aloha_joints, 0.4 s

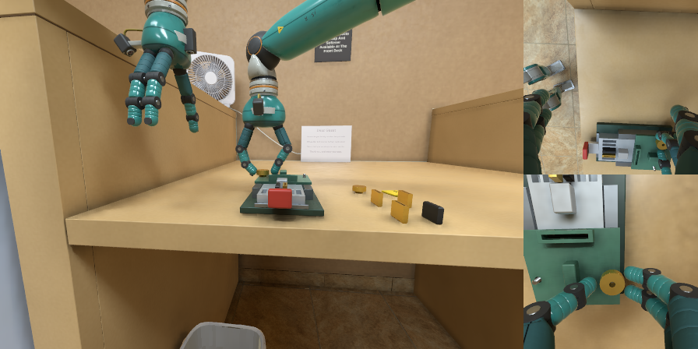R joints 135 54 -110 72 -61 77 152, 616 -176 913, 0 0 -100, 40 92 0, 30, tips 0 -24 145, 12 22 146, -12 23 147. L joints 149 34 -111 67 -48 82 27, 561 -4 1001, 0 0 -100, 90 -43 0, 126, tips 0 75 145, 12 -74 147, -12 -74 147. Torso joints 380. Head -18 8. Camera 183 -29 963, 94 -31 -14, -31 -95 0
[2.595, 0.598, -1.934, 1.165, -0.835, 1.425, 0.471, 1.00, 0.000, 0.075, 0.145, 0.012, -0.074, 0.147, -0.012, -0.074, 0.147, 2.351, 0.936, -1.924, 1.263, -1.059, 1.341, 2.653, 0.23, 0.000, -0.024, 0.145, 0.012, 0.022, 0.146, -0.012, 0.023, 0.147, 0.380, -0.319, 0.141]

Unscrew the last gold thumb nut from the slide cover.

[2.595, 0.598, -1.934, 1.165, -0.835, 1.425, 0.471, 1.00, 0.000, 0.075, 0.145, 0.012, -0.074, 0.147, -0.012, -0.074, 0.147, 2.351, 0.938, -1.924, 1.264, -1.059, 1.340, 2.653, 0.04, 0.000, -0.014, 0.144, 0.012, 0.016, 0.146, -0.012, 0.014, 0.145, 0.380, -0.319, 0.141]
